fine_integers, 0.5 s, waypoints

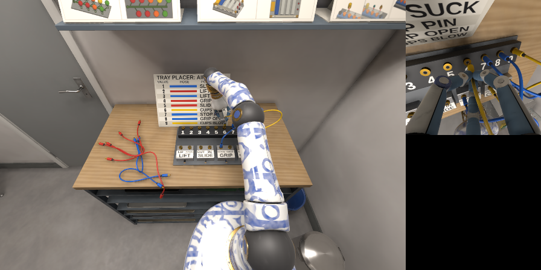R 649 34 108, -15 -31 -94, -55 -76 34, 5, tips 0 -10 148, 8 3 147, -10 6 148. Base. Head 0 50. Camera 17 151 734, 64 0 -77, 0 -100 0
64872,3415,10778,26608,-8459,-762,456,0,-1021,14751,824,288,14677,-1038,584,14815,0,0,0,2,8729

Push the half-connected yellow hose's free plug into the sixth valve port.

65058,3849,10674,26602,-8462,-767,0,0,-852,14756,776,201,14617,-430,-31,14428,-1,-7,0,0,8728
